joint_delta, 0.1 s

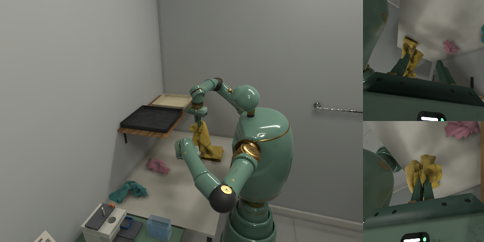R joints 131 24 -92 107 -100 119 -33, 384 -75 383, 0 -8 -100, 97 -25 2, 5. L joints 126 83 -102 134 146 -71 -5, 355 202 332, 11 -69 -72, 95 28 -11, 68. Torso joints 308. Base. Camera 60 1138 1010, 30 -85 -43, -95 -32 -3

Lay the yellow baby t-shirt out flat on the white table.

R484514513509500490592495 L473494500495514545403500 B500500500
